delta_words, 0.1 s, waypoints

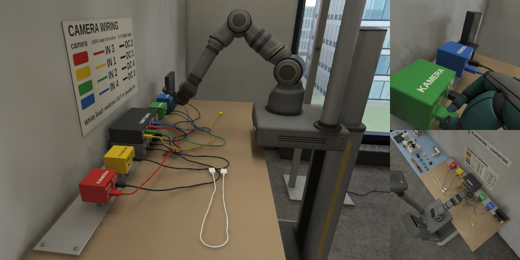R -122 427 1160, -54 84 10, 13 -4 99, 1, tips 13 29 104, 13 48 105, 6 38 52. Base. Camera 495, 0 41 91, 100 -1 0

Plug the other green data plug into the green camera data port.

R right 2 ccw 2 close 1t506524489i505476487m500499501 B501500500
